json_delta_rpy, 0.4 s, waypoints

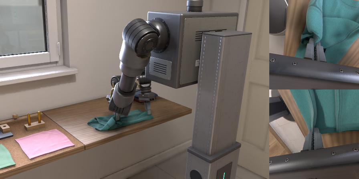R 465 -167 36, -28 4 -96, 95 -15 -29, 3. L 491 50 48, -1 9 -100, 100 7 -1, 4. Base. Camera -706 937 697, 73 -61 -31, -64 -77 3

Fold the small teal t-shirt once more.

{"right": {"position": {"x": 4.8, "y": -1.0, "z": -6.9}, "rotation": {"roll": 1.2, "pitch": 9.9, "yaw": -1.3}, "grip": 0.05}, "left": {"position": {"x": 6.9, "y": -0.6, "z": -9.8}, "rotation": {"roll": 0.2, "pitch": 7.7, "yaw": 3.0}, "grip": 0.05}, "base": {"forward": -0.2, "left": 0.0, "turn_left": 0.0}}
